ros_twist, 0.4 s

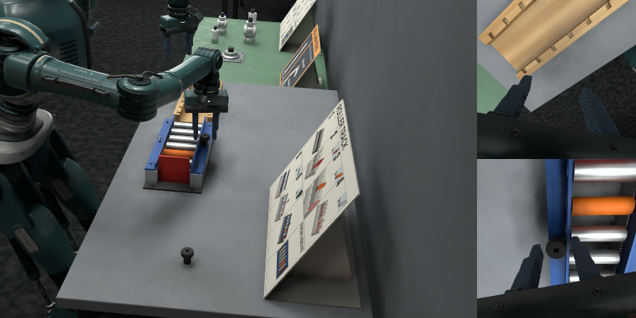R 466 -8 83, 0 -1 -100, -97 -23 0, 39. L 322 411 152, 0 0 -100, -76 -65 0, 66. Base. Camera 650 -1512 858, -5 87 -49, 99 9 5

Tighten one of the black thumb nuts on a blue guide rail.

right_twist: {linear: {x: 0.002, y: -0.001, z: 0.000}, angular: {x: 0.00, y: 0.00, z: 0.36}}
right_gripper: {position: 0.039}
left_twist: {linear: {x: 0.000, y: 0.000, z: 0.000}, angular: {x: 0.00, y: 0.00, z: 0.00}}
left_gripper: {position: 0.066}
cmd_vel: {linear: {x: 0.000, y: 0.000}, angular: {z: 0.000}}
